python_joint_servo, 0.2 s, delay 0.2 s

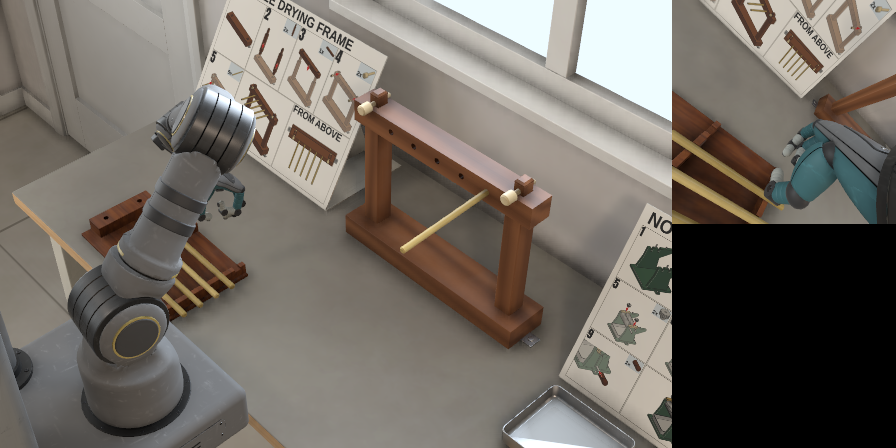R joints 8 38 57 114 115 -53 -84, 379 240 99, -32 2 -95, 93 -17 -32, 11, tips 14 23 90, 14 56 92, 5 37 62. Torso joints 551. Base. Camera -356 -891 1280, 49 56 -67, 74 -67 -2
arm.servo_j([0.146, 0.664, 1.001, 1.997, 2.008, -0.920, -1.470])
arm.gripper.move(0.011)
arm.move_thumb(0.014, 0.023, 0.090)
arm.move_index(0.014, 0.056, 0.092)
arm.move_middle(0.005, 0.037, 0.062)
torso.move(0.551)
base.move(0.000, 0.000, 0.000)

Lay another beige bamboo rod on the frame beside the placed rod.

arm.servo_j([0.033, 0.773, 0.918, 2.016, 1.865, -0.834, -1.389])
arm.move_thumb(0.014, 0.022, 0.091)
arm.move_index(0.015, 0.055, 0.092)
